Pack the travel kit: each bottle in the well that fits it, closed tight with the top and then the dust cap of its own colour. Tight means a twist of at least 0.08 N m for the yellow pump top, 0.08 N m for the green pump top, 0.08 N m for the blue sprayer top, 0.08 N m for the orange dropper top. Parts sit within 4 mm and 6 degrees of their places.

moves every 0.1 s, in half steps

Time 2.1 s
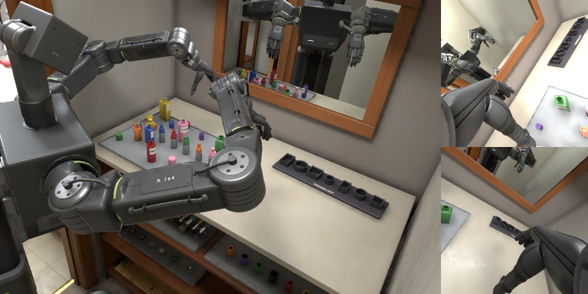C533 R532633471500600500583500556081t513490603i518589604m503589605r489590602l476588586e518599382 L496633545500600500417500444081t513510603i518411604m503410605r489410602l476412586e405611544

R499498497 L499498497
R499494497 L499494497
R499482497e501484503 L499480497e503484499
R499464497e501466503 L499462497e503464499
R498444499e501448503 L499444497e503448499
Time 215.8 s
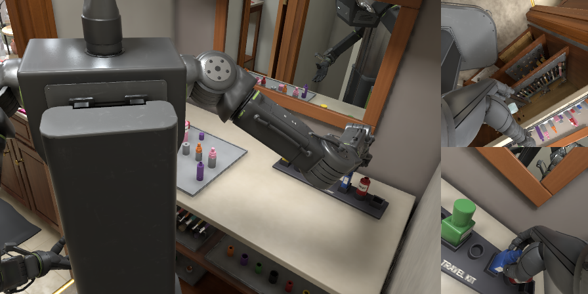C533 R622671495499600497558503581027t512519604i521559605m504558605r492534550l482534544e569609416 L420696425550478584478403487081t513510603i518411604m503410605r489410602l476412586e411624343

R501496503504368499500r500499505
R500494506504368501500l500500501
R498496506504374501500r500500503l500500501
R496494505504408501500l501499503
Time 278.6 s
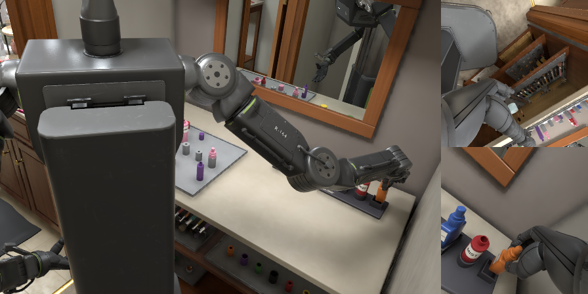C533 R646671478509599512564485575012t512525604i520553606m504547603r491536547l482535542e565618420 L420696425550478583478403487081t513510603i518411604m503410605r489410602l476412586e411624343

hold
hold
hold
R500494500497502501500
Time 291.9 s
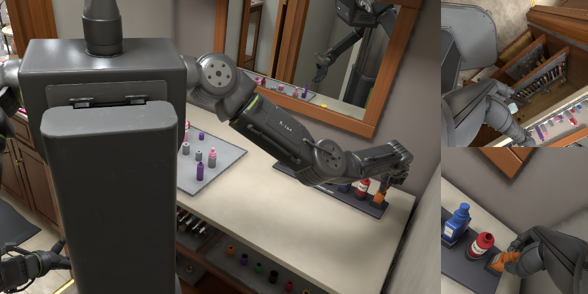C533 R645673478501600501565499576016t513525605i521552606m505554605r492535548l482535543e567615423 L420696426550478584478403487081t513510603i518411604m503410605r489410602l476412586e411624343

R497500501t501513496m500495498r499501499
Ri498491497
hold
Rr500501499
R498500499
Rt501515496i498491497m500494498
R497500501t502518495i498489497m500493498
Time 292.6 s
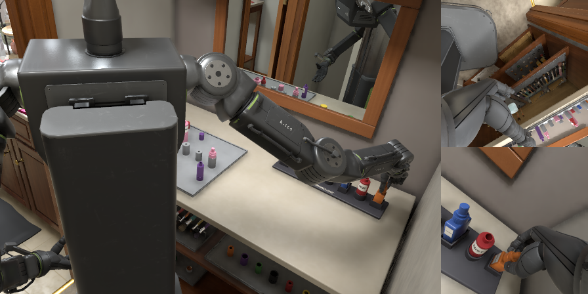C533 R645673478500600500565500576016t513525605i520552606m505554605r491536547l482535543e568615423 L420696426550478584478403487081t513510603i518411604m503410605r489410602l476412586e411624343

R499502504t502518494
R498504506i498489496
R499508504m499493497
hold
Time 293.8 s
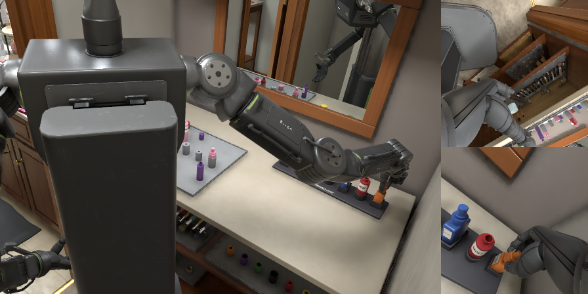C533 R645673478500600500569500573015t512525604i521552606m504553605r491536547l482535543e568615424 L420696426550478584478403487081t513510603i518411604m503410605r489410602l476412586e411624343

R498502499500574500500
R497502501500598500500
R497502501501616498500
R499502502499622497500
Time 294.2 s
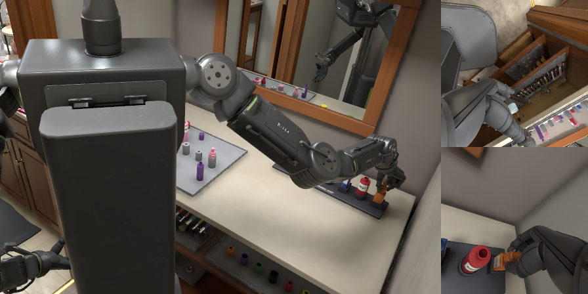C533 R645673478499600500596501529015t511525604i521552606m504553605r491536547l482535543e566618423 L420696426550478584478403487081t513510603i518411604m503410605r489410602l476412586e411624343

R499502502499626497500
R499502502498626499500
R499502502498626499500
R500502500498620499500
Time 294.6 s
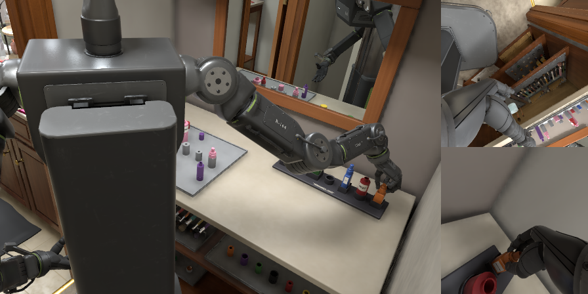C533 R645674479499600501592501460015t511525604i521551605m504553605r491536547l482535543e565620438 L420696426550478584478403487081t513510603i518411604m503410605r489410602l476412586e411624343

R498500499496588499500
R499500497496550499500t505518495
hold
hold
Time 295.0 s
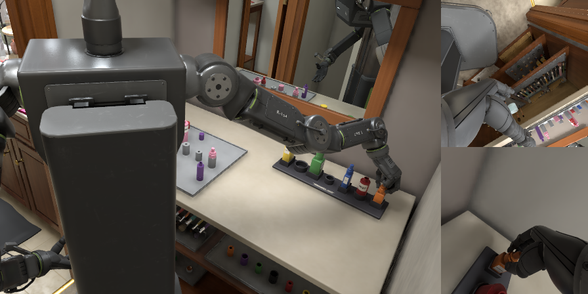C533 R645674478500600500576500435015t511525605i521551605m504553605r491536547l482535543e566614451 L420696426550478584478403487081t513510603i518411604m503410605r489410602l476412586e411624343

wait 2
R498498499
hold
Rt506518494
hold
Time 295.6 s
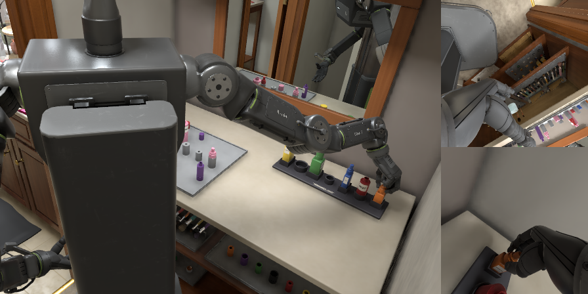C533 R645673478500600499576500435015t512525605i521551605m504553605r491536547l482535543e566614451 L420696426550478584478403487081t513510603i518411604m503410605r489410602l476412586e411624343

R498498499
hold
hold
hold
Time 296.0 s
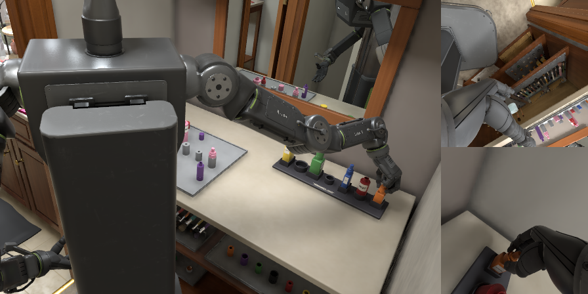C533 R645673478500600499576500435015t513525605i521552606m504553605r491536547l482535543e566614451 L420696426550478584478403487081t513510603i518411604m503410605r489410602l476412586e411624343

R496502501500492500500t502513496i498492498m500496499
R496504501500480500500t501504499i499498499m500499499
R496504501500450500500t500499500i500501500m500501500
R496504499500418500500t500499500m500501500
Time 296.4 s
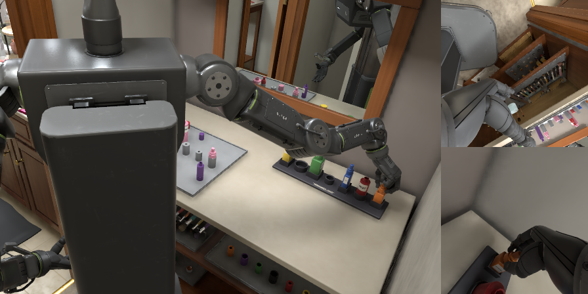C533 R645674479500600499582500443017t513524605i520553606m504554605r491536547l482535543e565616447 L420696426550478584478403487081t513510603i518411604m503410605r489410602l476412586e411624343

R496502499500394500500t500498500i500501500m500502500
R499500497500384500500t500498500i500502500m500502500
R498496499503382499500t500494500i500507500m500506500r500500501l500500501
R498496499503380499500r500499503l500499503
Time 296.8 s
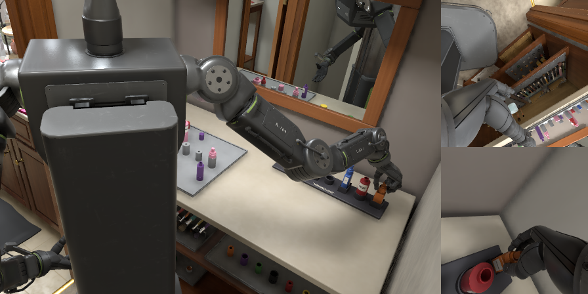C533 R645674479499600499600501500024t513521605i521557606m504557605r491536547l482535543e564621431 L420696426550478584478403487081t513510603i518411604m503410605r489410602l476412586e411624343

R498496499503380499500m501503500r500497504l501497504
R498496499503380499500t499499499m501501500r500498505l500499503
R500496500503380499500i499500499r500500503l500500503
R500494500503386499500r500500503l500500503
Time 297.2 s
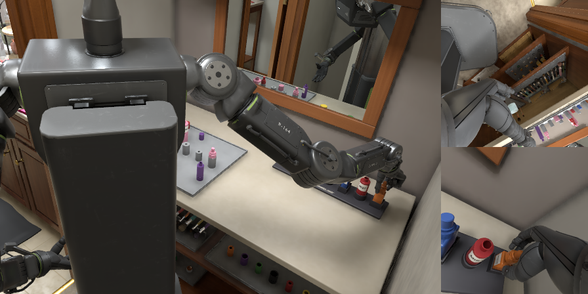C533 R644675478499600498578502562031t513517604i520561606m505561605r492534552l482533547e567616423 L420696426550478583478403487081t513510603i518411604m503410605r489410602l476412586e411624343

R502494501505418497500
R499494504504454499500r500500502
hold
Rr500500501
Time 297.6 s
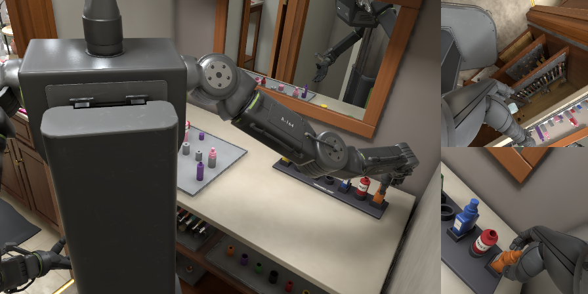C533 R645674478500600500551500586031t512517604i520561605m505561605r492534555l482533549e569613428 L420696426550478584478403487081t513510603i518411604m503410605r489410602l476412586e411624343

hold
hold
Rt500504500i500496500m500496500
hold
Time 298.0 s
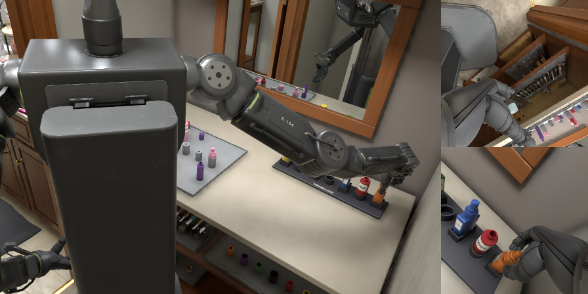C533 R645674479500600500551500586027t512519604i520559605m505559605r492534555l482533549e569613428 L420696426550478584478403487081t513510603i518411604m503410605r489410602l476412586e411624343

Rm500496500
Rt500503500i500496500m500496500
Rt500503500m500496500
Ri500496500m500496500
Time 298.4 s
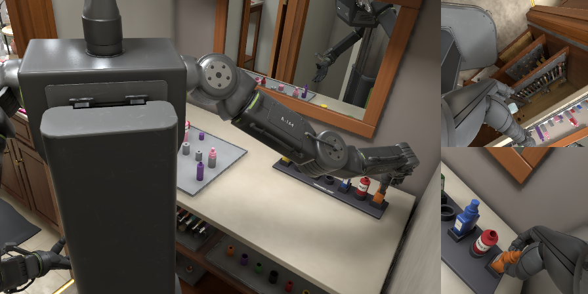C533 R645674479500600500551500586020t513522604i520554605m505554605r492534555l482533549e569613428 L420696426550478584478403487081t513510603i518411604m503410605r489410602l476412586e411624343

Rt500499500i500496500m500500501
Ri500496500m500501500
R498498499498520499500t501506499i500499500m500497499
R497498497498558499500t501513497i499498498m500494497r500500498l501500498
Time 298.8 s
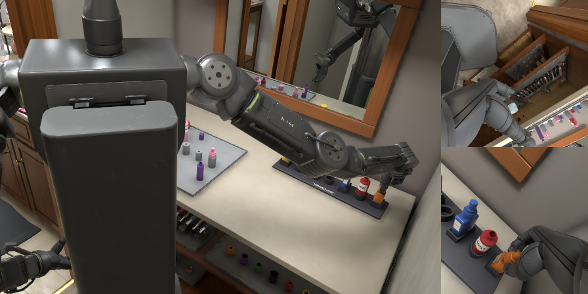C533 R645674478500600499556501583018t513522604i520553605m505553605r492534555l482533549e569613428 L420696426550478584478403487081t513510603i518411604m503410605r489410602l476412586e411624343

R496498499498592499500t501510498i499498499m500495498
R494498500501614498500t501509498i499496499r500500497
R495496503503622497500t501510498i499495499m499494498l500500498
R499498504503624497500t502512497i499494498r500500498
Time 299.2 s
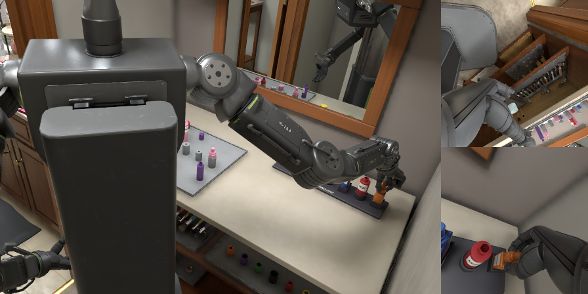C533 R644674478499600499593501536017t512524604i519553605m505553605r492534552l482533547e566616422 L420696425550478584478403487081t513510603i518411604m503410605r489410602l476412586e411624343

R501498504501626496500t502513496i499494498m500493497r500500498l500500498
R501498503499626497500t502514496i499493498r500500498l501501498
R499496502499626497500m500493497r500500498
R497498503498626499500r500500498l500501498
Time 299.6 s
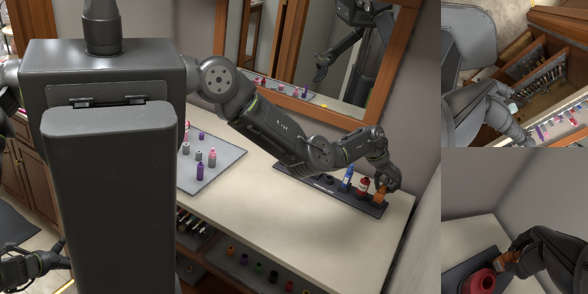C533 R645674478500600500595500468016t512524604i520553605m505553605r492534550l483534545e565619434 L420696426550478584478403487081t513510603i518411604m503410605r489410602l476412586e411624343

R497496503498604499500
R496496501498568499500
Rr500501499l500501499
hold
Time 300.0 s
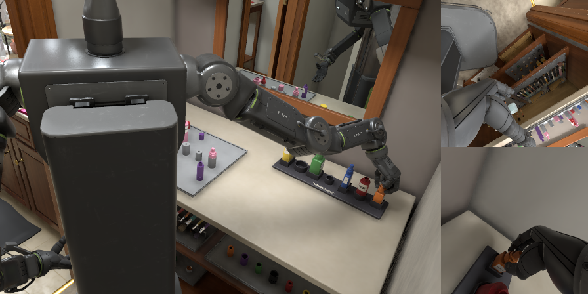C533 R645674479500600500576500435016t512524604i519553605m505553605r492534548l482535543e566615450 L420696426550478584478403487081t513510603i518411604m503410605r489410602l476412586e411624343

hold
hold
Rr500501499
hold
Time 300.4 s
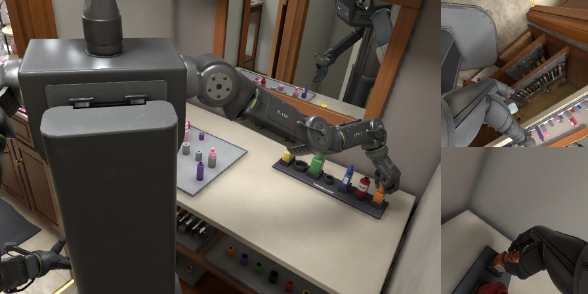C533 R645674478500600500576500435016t512524604i519553605m505553605r492535548l482535543e566614450 L420696426550478584478403487081t513510603i518411604m503410605r489410602l476412586e411624343

R498498499500496500500t501507498i500497499m500496499
R498498499500490500500t501500500i500500501m500499500r500499501
R498498499500466500500t500499500i500501500m500501500
R498498499500434500500t500499500i500501500m500502500
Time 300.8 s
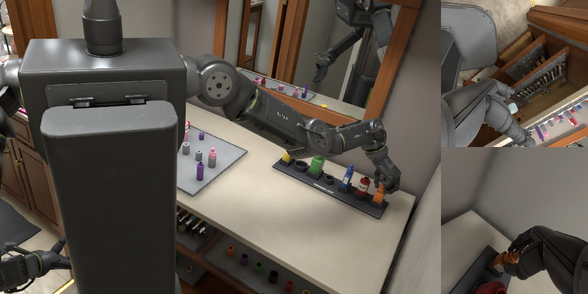C533 R645674479500600500582500443019t512522604i520554606m505554605r492534548l482535543e566616448 L420696426550478584478403487081t513510603i518411604m503410605r489410602l476412586e411624343

R498498499500404500500t500498500i500502500m500502500
R499496497500388500500t500498500i500503500m500503500e498518386
R497496497500382500500t500495500i500505500m500505500r500500502l500499503
R497496497500380500500t500497500i500505500m500505500r500500505
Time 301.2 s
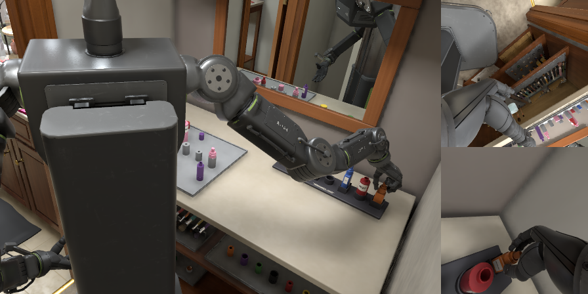C533 R645674478500600499600500491025t512520604i520557605m505558605r492534548l482535543e565619431 L420696426550478584478403487081t513510603i518411604m503410605r489410602l476412586e411624343

R496496499502380501500l500499505
R498494499502380501500r500500502l500499503
R498496499502382501500r500500502l500500502
R500496500503382499500l500500501
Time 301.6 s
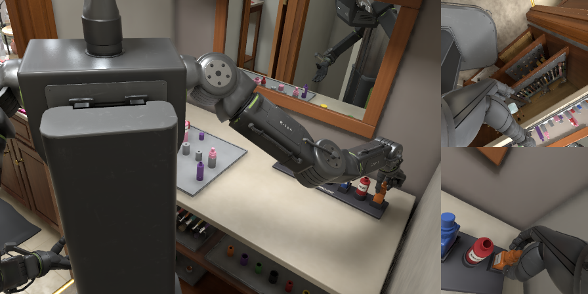C533 R644674478499600498578502562030t512518604i520561606m505561605r492534553l482534548e567615422 L420696426550478583478403487081t513510603i518411604m503410605r489410602l476412586e411624343

R501496503505402497500l500500501
R501496503505436497500r500500502l501499502
R499496504
hold
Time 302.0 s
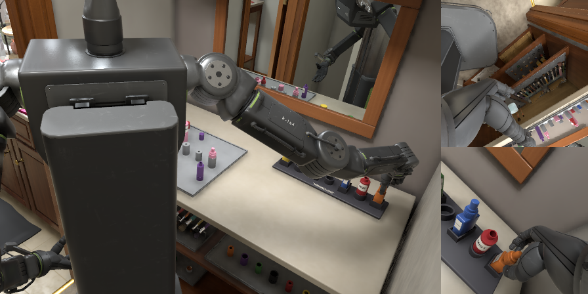C533 R645674478500600500551500586030t512518604i520561606m505561605r492534555l482533550e570612427 L420696426550478584478403487081t513510603i518411604m503410605r489410602l476412586e411624343

hold
hold
R497498501t501502500i500496500m500497500
Rt501504500i500494500m500495500
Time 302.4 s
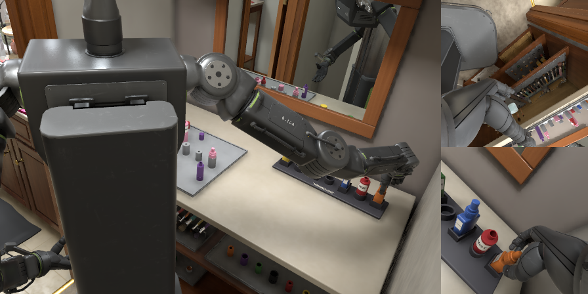C533 R645674478500600500551500586027t512519604i520559606m505559605r492534556l483533550e570612427 L420696426550478584478403487081t513510603i518411604m503410605r489410602l476412586e411624343

Rt500504500i500494500m500495500
Rt500504500i500494500m500495500
Rt500503500i500494500m500495500
Rt500501500i500494499m500495500
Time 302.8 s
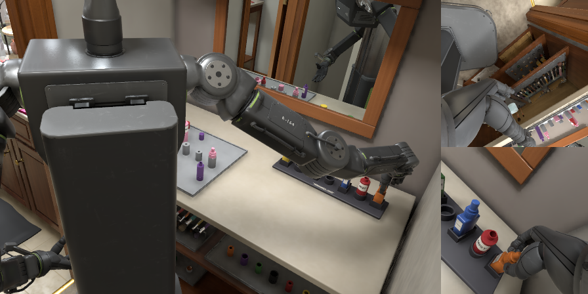C533 R645674478500600500551500586019t513522604i520553606m505554606r492534556l483533550e570612427 L420696426550478584478403487081t513510603i518411604m503410605r489410602l476412586e411624343

R498498499500506500500i500497499m500499500
R498498499499538502500t501508498i499496498m500498498r499500499l500500499
R498500499499576502500t501515496i499494498m500496497r499500497l500500498
R496498501500606500500t502518495i498492498m500494497
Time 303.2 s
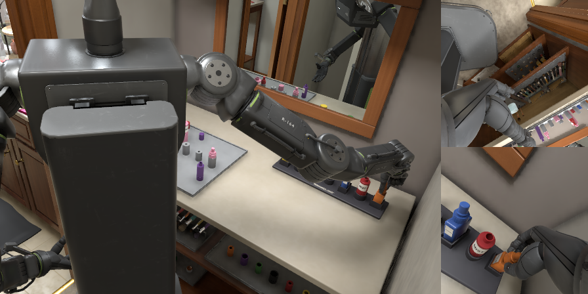C533 R645674478499600499565501576017t512523604i520551605m505553605r491534554l482533549e569613424 L420696426550478584478403487081t513510603i518411604m503410605r489410602l476412586e411624343

R495498503501618498500t502516495r500500498l501500498
R497496503501624496500i498491497m500492498r500500498l501500498
R501496504501626496500r500500498
R501496503501626496500t503515496m499492497r500500498l500500498
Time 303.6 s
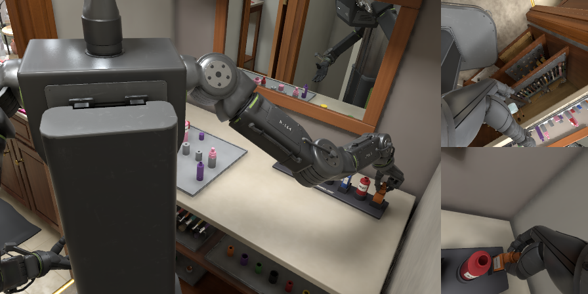C533 R645674478499600500599501511016t512524604i520551606m506553605r491534551l483533546e567616424 L420696426550478584478403487081t513510603i518411604m503410605r489410602l476412586e411624343

R501498503499626497500
R499498502498626499500r500500498l500500498
R497496501498620499500
R496494499498586499500
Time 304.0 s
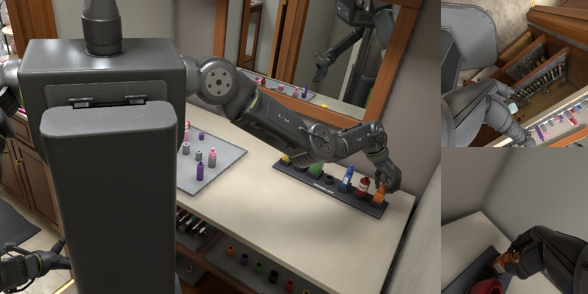C533 R645674479500600501584500446015t512524604i520551605m505552605r492534549l482533544e566616442 L420696426550478584478403487081t513510603i518411604m503410605r489410602l476412586e411624343

R496496499498548499500t504516495r500501498l500501499
hold
hold
R496496499
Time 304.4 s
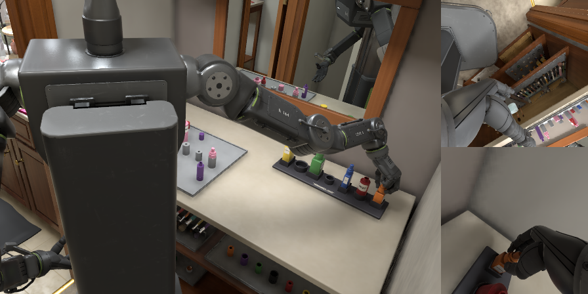C533 R645674478500600500576500435015t513524604i520551606m505552605r492534548l482534544e567613449 L420696426550478584478403487081t513510603i518411604m503410605r489410602l476412586e411624343

hold
hold
hold
R497498501500494500500t501508498i499495499m500497499
R497498501500482500500t499500500i500499500m500499500
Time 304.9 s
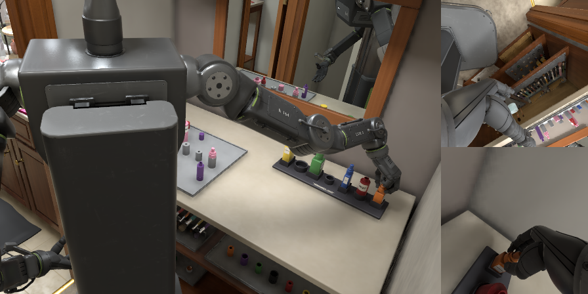C533 R645674479500600500576500436016t513524604i520552606m505552605r492534548l482534544e567613449 L420696426550478584478403487081t513510603i518411604m503410605r489410602l476412586e411624343

R498500499500450500500t500499500i500501500m500501500
R496500499500418500500t500499500i500502500m500502500
R497500497500394500500t501499500i500502500m500502500e499522384
R497498495500384500500t500498500i500503500m500503500
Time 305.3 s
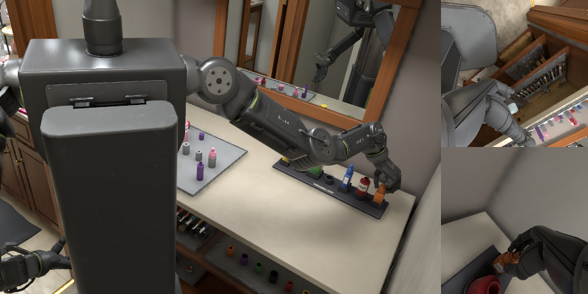C533 R645674479500600499595500467020t513522604i520554606m505555605r492534548l482534544e566618437 L420696426550478584478403487081t513510603i518411604m503410605r489410602l476412586e411624343

R499496497502382501500t500494500i500508500m500506500r500500502l500500501
R498496499502380501500t500496500i500507499r500499503l500499504
R498498499502380501500t500498500
R499498497502380501500m501501500r500500505
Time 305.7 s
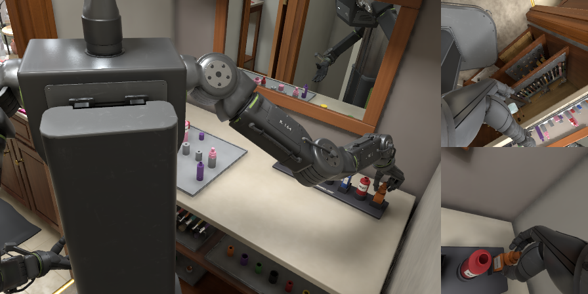C533 R645674479499600499594502533031t513517604i520561605m505560605r492534550l482533547e567616423 L420696426550478584478403487081t513510603i518411604m503410605r489410602l476412586e411624343

R499496496503382499500r500500504
R501494498503388499500l501500501
R499494502505418497500r500500502l501500501
Rl500500501
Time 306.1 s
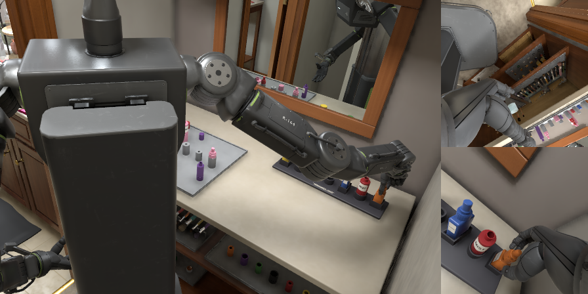C533 R645674478499600498558502582031t513517604i520561605m506561605r492534555l482533548e570611425 L420696425550478583478403487081t513510603i518411604m503410605r489410602l476412586e411624343

Rl500500502
hold
hold
hold
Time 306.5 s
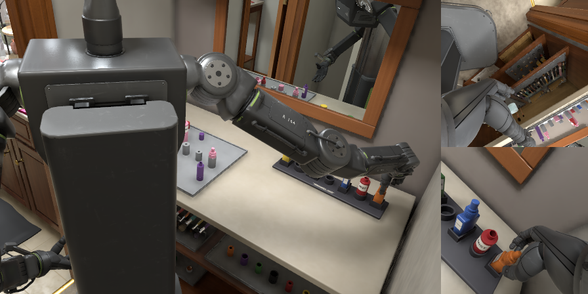C533 R645674478500600500551500586031t513517604i520561605m506561605r492534555l482533550e570611427 L420696426550478584478403487081t513510603i518411604m503410605r489410602l476412586e411624343

Rt500505500i500496500m500495500
hold
Rt500505500i500496500m500495500
Rt500504500i500496500m500495500
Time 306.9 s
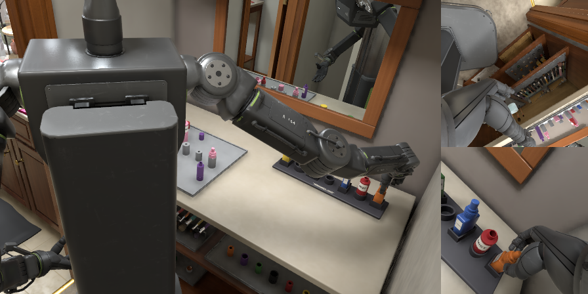C533 R645674478500600500551500586022t513522604i520558605m506556605r492534555l482533550e570611427 L420696426550478584478403487081t513510603i518411604m503410605r489410602l476412586e411624343

Rt500504500i500496500m500495500
Rt500499500i500496500m500499500
R498498499498520499500i500496500
R498500499498558499500i500495500
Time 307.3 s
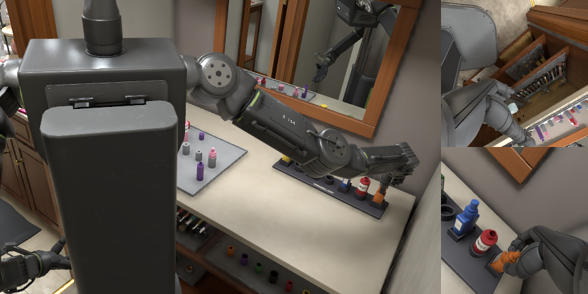C533 R645674478500600500553500585020t513522605i520553605m506554606r492534555l482533550e570611426 L420696426550478584478403487081t513510603i518411604m503410605r489410602l476412586e411624343

R497500501498592499500t500507499i499500500m500496499
R495500503500614500500t501514497i499498499m499494498r500500498l500500498
R497498503503620499500t502519495i498495498m499491497
R501496504503624497500i499493497m499491496r500500497l501500498
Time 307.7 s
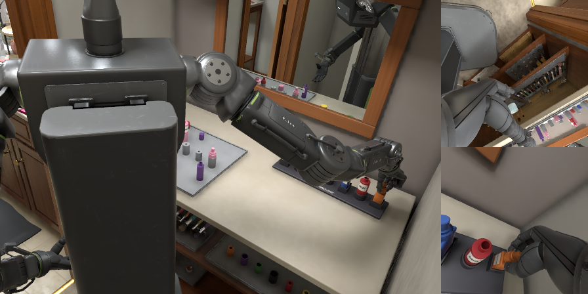C533 R645674478498600499590502544016t512525604i520553605m505553606r492534554l482533549e569613421 L420696425550478584478403487081t513510603i518411604m503410605r489410602l476412586e411624343

R501496503501626496500i499491497m500490496l501501498
R501494503499626496500r500500498
R499494502499626497500r500500498l500500498
R499496502499626497500i498493498r500500498l500500498
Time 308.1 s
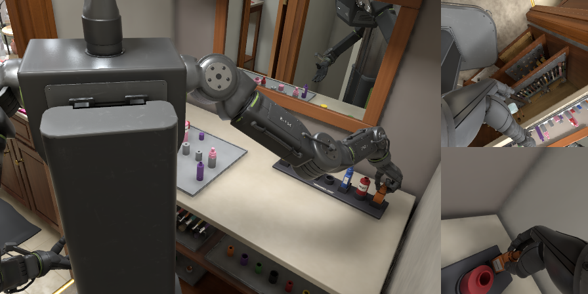C533 R645674478499600500597501477015t512525605i521552605m505553605r492534552l483534546e567616433 L420696426550478584478403487081t513510603i518411604m503410605r489410602l476412586e411624343

R497496501498606499500
R496494499498568499500r500500498l500500498
hold
hold
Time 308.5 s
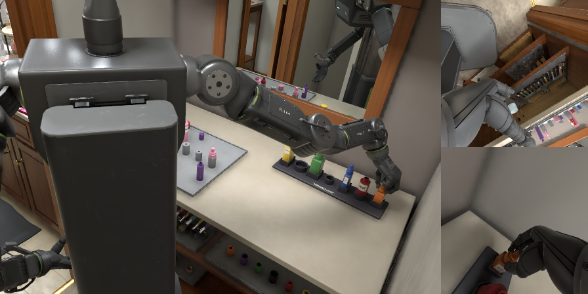C533 R645674478500600500577500436015t512525605i520553605m505553605r492533549l482533544e568613448 L420696426550478584478403488081t513510603i518411604m503410605r489410602l476412586e411624343

Rt502511496i499495498m500493497r500501499l500501499
hold
Rr500501499
Rt501512497l500501499
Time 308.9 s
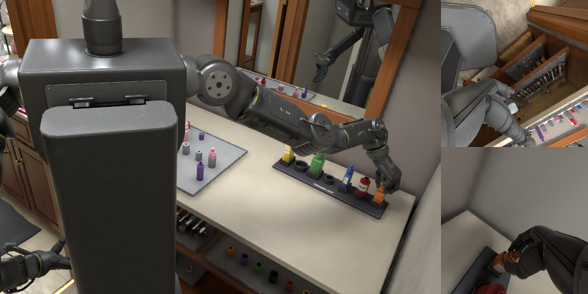C533 R645674478500600500576500435016t513524604i520553605m506553605r492534548l482534543e568612449 L420696426550478584478403487081t513510603i518411604m503410605r489410602l476412586e411624343

R497500501500496500500t501506499i500497500m500497499
R497500501500490500500t500500501i500500501m500500501l500499500
R497500501500466500500t500499500i500501500m500501500r500500501l500499501
R498498499500434500500t500499499i500502499m500502499
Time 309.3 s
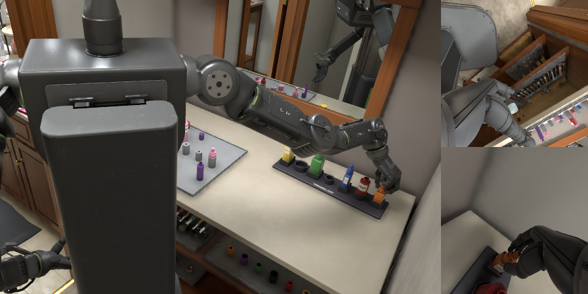C533 R645674478500600500578500437018t513523605i520554606m506553606r492535548l482534543e567613447 L420696426550478584478403487081t513510603i518411604m503410605r489410602l476412586e411624343

R497496497500404500500t500498499i500502499m500502499e501520385
R497496497500388500500t500498500i500503500m500503500
R497496497501382498500t500495500i500505500m500506500r500500502l500500501
R496498499503380499500t500497500r500499504l500500503
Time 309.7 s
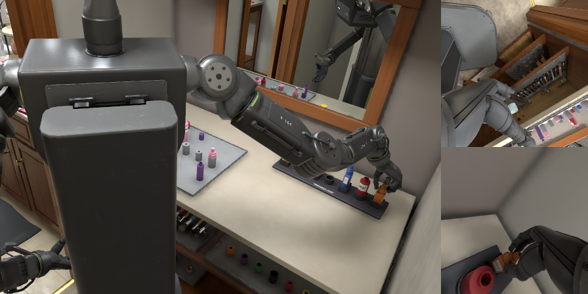C533 R645674478499600499599501483023t513520604i520556605m506556605r492535549l482534544e567616429 L420696426550478584478403487081t513510603i518411604m503410605r489410602l476412586e411624343

R498498499502380501500t500498500i500503500r500499503l500499502
R498498499502380501500l501498503
R500496500502382501500r500500502l501499503
R501496498503382499500l501499502
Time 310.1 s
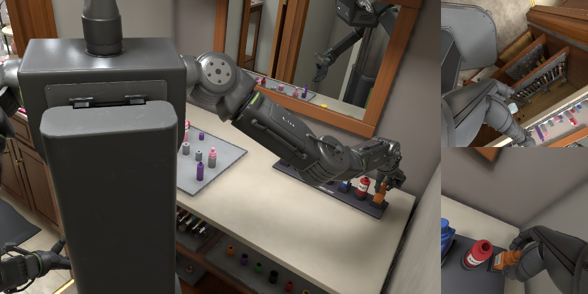C533 R644674478498600498583502556030t513518604i520560605m506561605r492534553l482532548e569612421 L420696426550478583478403487081t513510603i518411604m503410605r489410602l476412586e411624343

R502494501505402497500l500500501
R499496502505436497500r499500502l500500501
hold
R497498503
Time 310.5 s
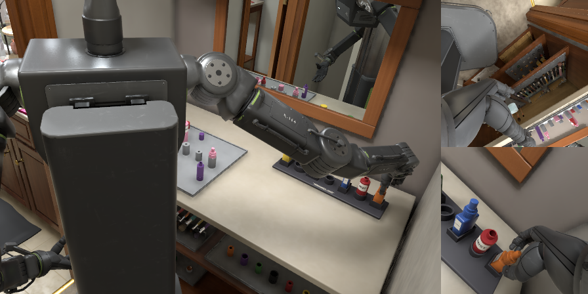C533 R645674478500600500552500586030t513518604i520560605m506561605r491534555l482532549e570610426 L420696426550478584478403487081t513510603i518411604m503410605r489410602l476412586e411624343

Rl500501501
hold
Rt500502500i500499500m500497500
Rt500505500i500496500m500495500
